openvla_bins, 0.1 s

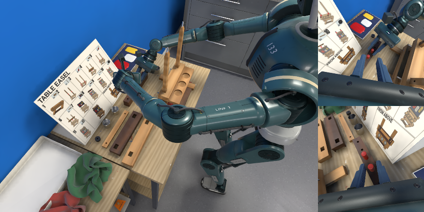R -116 -138 1137, -49 84 25, -75 -55 37, 28. L -131 -137 974, 1 -19 98, 100 3 0, 28. Base. Camera 921, 1 -57 -82

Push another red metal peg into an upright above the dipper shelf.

128 128 128 128 128 128 0 128 128 128 128 128 128 65 128 128 128
